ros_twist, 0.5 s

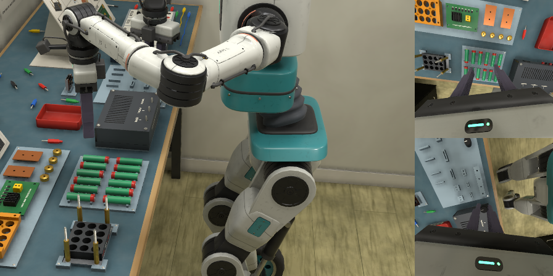R 317 -67 109, 0 -1 -100, -90 44 0, 20. L 443 298 162, 0 0 -100, 22 -98 0, 60. Base. Camera 178 1660 984, -1 -85 -53, -100 -1 4

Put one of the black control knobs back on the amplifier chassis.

right_twist: {linear: {x: 0.013, y: 0.260, z: 0.007}, angular: {x: 0.00, y: 0.00, z: 0.02}}
right_gripper: {position: 0.000}
left_twist: {linear: {x: 0.000, y: 0.000, z: 0.000}, angular: {x: 0.00, y: 0.00, z: 0.00}}
left_gripper: {position: 0.060}
cmd_vel: {linear: {x: 0.000, y: 0.000}, angular: {z: 0.000}}
